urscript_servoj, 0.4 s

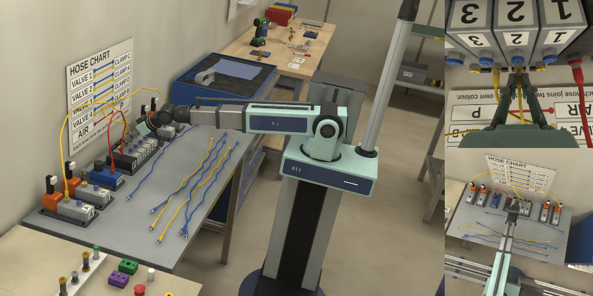R joints 85 81 84 89 -6 -34 9, 112 -789 92, 1 -73 -68, 100 1 0, 11. Torso joints 706. Base. Camera 1712 33 1020, -86 -22 -46, -30 94 12
servoj([1.4751, 1.4114, 0.084, 0.089, -0.1116, -0.5924, 0.1496])
rq_move(226)
set_torso([0.706])
set_base([0.000, 0.000, 0.0000])

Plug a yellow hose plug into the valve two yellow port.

servoj([1.4748, 1.4001, 0.089, 0.093, -0.1156, -0.6179, 0.1595])
rq_move(255)
set_base([0.000, 0.000, -0.0001])
